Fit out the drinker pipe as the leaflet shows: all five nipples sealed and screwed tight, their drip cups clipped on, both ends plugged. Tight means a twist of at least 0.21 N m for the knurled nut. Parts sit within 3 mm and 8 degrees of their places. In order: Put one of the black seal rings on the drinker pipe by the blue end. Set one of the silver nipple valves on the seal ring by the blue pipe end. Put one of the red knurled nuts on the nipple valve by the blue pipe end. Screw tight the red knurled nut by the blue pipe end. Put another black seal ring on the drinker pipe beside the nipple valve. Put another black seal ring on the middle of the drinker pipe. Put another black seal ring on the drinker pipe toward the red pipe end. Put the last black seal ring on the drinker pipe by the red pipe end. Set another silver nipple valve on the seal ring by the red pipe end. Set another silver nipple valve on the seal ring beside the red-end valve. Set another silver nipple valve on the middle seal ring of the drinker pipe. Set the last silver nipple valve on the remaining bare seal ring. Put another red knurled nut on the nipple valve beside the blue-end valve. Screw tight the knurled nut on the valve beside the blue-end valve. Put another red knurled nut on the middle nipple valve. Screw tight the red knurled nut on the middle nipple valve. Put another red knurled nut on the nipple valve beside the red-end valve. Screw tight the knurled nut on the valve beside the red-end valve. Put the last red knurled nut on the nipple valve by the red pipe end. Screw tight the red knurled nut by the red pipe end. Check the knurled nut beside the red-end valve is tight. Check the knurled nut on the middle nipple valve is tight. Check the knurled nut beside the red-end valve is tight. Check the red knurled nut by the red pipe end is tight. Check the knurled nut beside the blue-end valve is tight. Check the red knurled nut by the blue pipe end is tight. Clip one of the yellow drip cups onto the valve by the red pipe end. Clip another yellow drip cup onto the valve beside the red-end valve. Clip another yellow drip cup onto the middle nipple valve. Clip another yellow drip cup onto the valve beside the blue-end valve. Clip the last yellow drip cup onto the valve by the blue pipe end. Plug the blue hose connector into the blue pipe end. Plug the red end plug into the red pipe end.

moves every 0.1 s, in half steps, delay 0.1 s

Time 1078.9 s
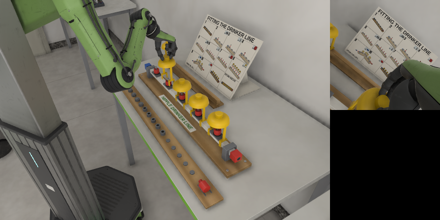C539 R496641512501600496584501554020t514528624i523563625m506564625r490543556e458615432

R501512497502500499500
R500506500
hold
hold
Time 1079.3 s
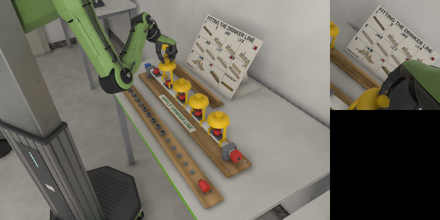C539 R496644512501600498584500554020t514528624i523563625m506564625r490543556e458615430

R500504500
R499508498503502501500
R499510496
R501508497
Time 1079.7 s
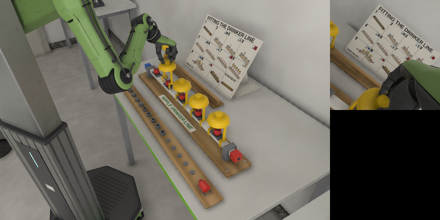C539 R496645512501600499585500553020t514528624i523563625m506564625r490543556e457615430

R502508499
R500506500
R500504500
hold
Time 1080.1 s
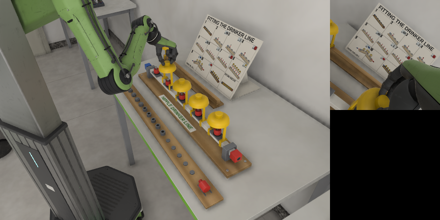C539 R496646512500600499585500553020t514528624i523563625m506564625r490543556e457614429

hold
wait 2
R500502500
R500504500
R500506500
